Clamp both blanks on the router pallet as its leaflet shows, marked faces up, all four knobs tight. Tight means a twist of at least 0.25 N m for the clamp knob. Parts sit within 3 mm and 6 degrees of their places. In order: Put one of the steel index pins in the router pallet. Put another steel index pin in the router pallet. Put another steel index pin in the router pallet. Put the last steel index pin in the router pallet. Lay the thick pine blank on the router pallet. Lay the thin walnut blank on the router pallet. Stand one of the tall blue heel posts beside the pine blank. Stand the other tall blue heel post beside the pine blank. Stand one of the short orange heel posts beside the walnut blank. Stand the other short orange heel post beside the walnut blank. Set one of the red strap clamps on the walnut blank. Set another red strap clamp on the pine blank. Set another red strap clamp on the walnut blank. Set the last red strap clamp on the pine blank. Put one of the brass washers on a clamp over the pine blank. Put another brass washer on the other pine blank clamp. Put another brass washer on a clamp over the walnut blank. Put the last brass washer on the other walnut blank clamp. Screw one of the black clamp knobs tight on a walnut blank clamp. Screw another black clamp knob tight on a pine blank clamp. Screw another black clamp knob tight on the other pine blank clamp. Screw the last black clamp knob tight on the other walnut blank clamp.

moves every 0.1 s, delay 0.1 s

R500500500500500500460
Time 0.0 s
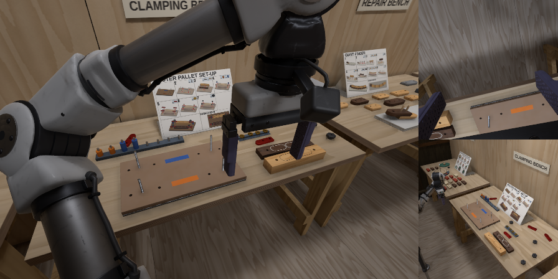C536 R522558309500600500405499468110e443542305 E482536

R497500506500499500460
R493499515500496500460e494498494
R486498526500489500500e489495487
R477497534500481500460e486495483
R469497536500476500460e483496480
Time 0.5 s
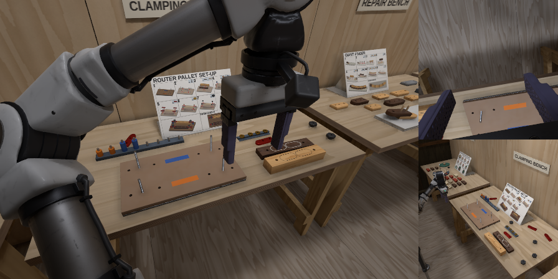C536 R518557317500600499410499457077e441542302 E482536

R462497533501473500460e481496476
R458497527501473500500e480496473
R455497520501474500500e480496471
R461497513501480500500e484497475
R470498506500489500500e488498481
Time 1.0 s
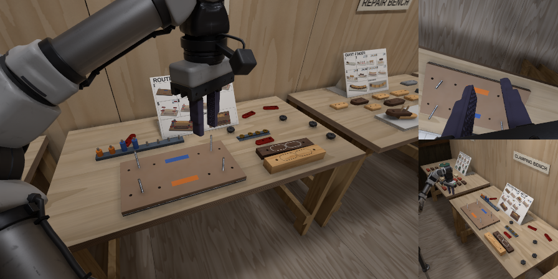C536 R495555332501600500442500419031e429540287 E482536

R482499503500496501500e494498488
hold
R499500500
R501500500500500500500
hold
R500500500 B503498500
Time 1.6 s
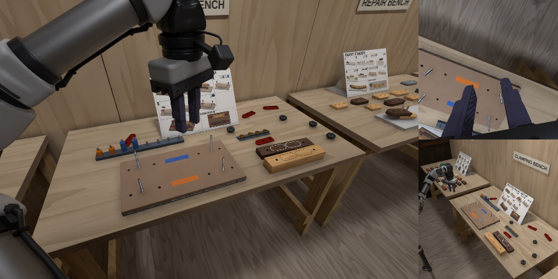C536 R490555333500600500445500417031e428539283 E482536

B512493500
B523485500
B534478499
B542473499
B548469499
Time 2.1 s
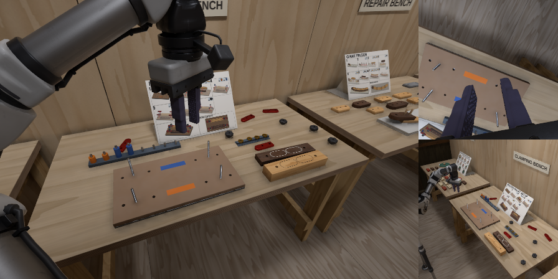C536 R490555333500600500445500417031e428539284 E482536

B552467500
B552466500
B550468499
B544472499
B537477500
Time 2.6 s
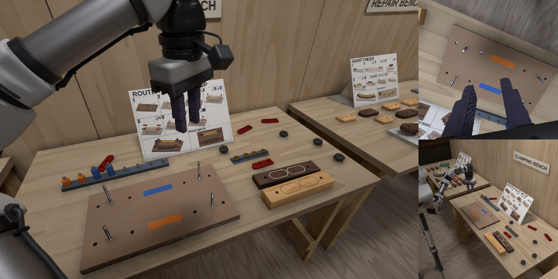C536 R490555333500600499445499417031e428539283 E482536

B527482500
B516489500
hold
hold
hold
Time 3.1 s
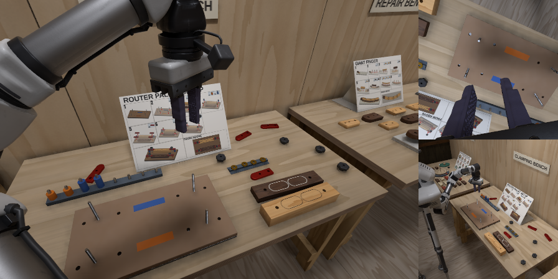C536 R490555333500600499445500417031e428539284 E482536

hold
hold
hold
R493507505500499500500
R486515511500498500500
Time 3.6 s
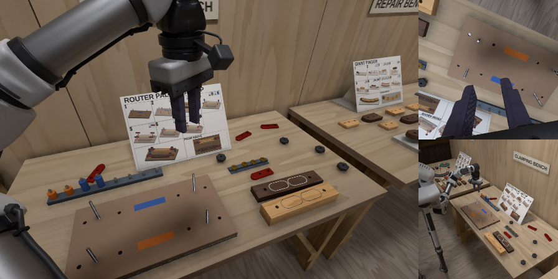C536 R490555333500600500445500417031e428539284 E482536

R478524516500493500500
R473529520500488500500
R471531521500484500500
R472530521500482500500
R472529520501482500500
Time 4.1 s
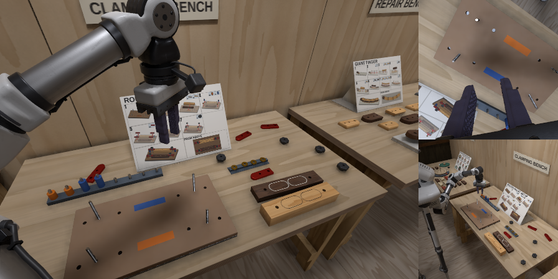C536 R477570343500600499463499407031e422547282 E482536

R473529520501482500500
R473529520500481500500
R473529520500481500500
R473529520501482500500
R473529520501482500500
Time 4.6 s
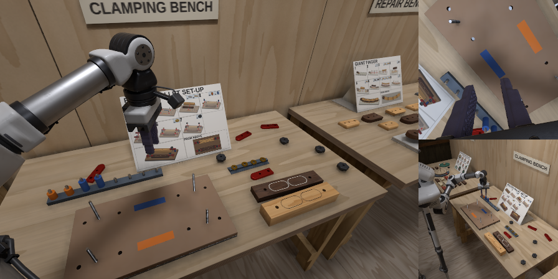C536 R462586354501600499497499400031e418553280 E482536

R472529520500482501500
R472529520500482501500
R473529520501481500500
R473529520501481500500
R473529520501482500500
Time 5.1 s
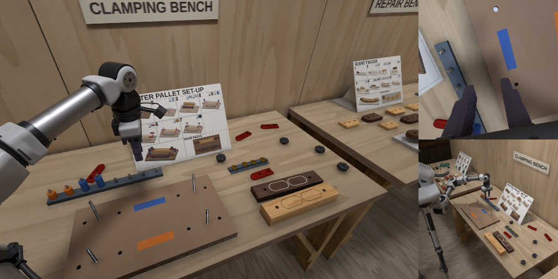C536 R446603366500600499535499406031e416561282 E482536

R474529520501482500500
R474529520500481500500
R473529520500482501500
R471530521500484501500
R472530521501487500500
